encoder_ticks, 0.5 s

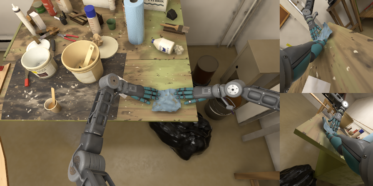R joints 74 32 -101 82 117 -30 -59, 567 -20 767, 13 17 -98, 12 98 18, 30, tips 55 104 75, 27 143 97, 5 154 101, -18 145 97. L joints 38 39 -33 71 92 -80 -85, 576 267 771, 11 -13 -99, 2 99 -13, 32, tips 56 -104 74, 28 -146 94, 4 -156 98, -18 -143 99. Torso joints 358. Base. Camera 193 233 1587, 46 4 -89, 1 -100 -4
2895,2416,903,2975,3377,1709,1382,30,55,104,75,27,143,97,5,154,101,-18,145,97,2477,2496,1675,2856,3095,1142,1077,32,56,-104,74,28,-146,94,4,-156,98,-18,-143,99,358,0,0,2048

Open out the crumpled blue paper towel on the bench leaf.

2923,2396,850,2968,3338,1699,1443,15,55,104,75,25,129,110,7,131,121,-18,145,98,2479,2516,1678,2835,3088,1127,1057,15,56,-104,74,26,-136,105,5,-142,113,-18,-144,97,357,0,0,2048
